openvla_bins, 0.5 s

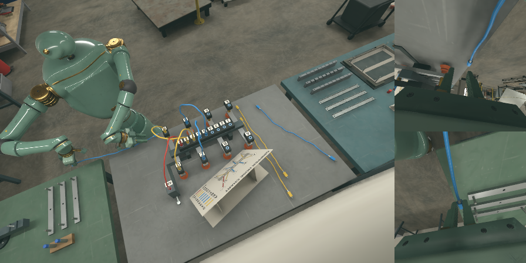R -723 184 1122, -19 59 79, 38 78 -49, 13. L -330 44 1193, 74 6 67, -38 -79 49, 30. Base. Camera 1087, -13 -48 -87

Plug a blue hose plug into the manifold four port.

128 128 128 128 128 128 0 144 116 154 121 108 89 69 128 128 128
